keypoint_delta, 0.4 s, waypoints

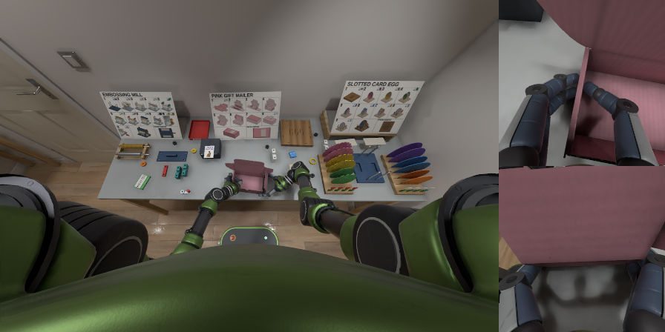R 73 930 323, -87 48 11, 11 -3 99, 104, tips 0 -60 146, 12 62 145, -12 61 147. L -92 925 359, 0 71 71, 100 2 -3, 5, tips 0 10 144, 12 -11 146, -12 -12 146. Base. Head 0 64. Camera 951, 0 90 43, 100 0 0

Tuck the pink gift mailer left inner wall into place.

R499500500503500513497501482t500520501i500483502m500473501 L491500503522499497514498503t500502500i500497500m500497500 B500500500 E500500
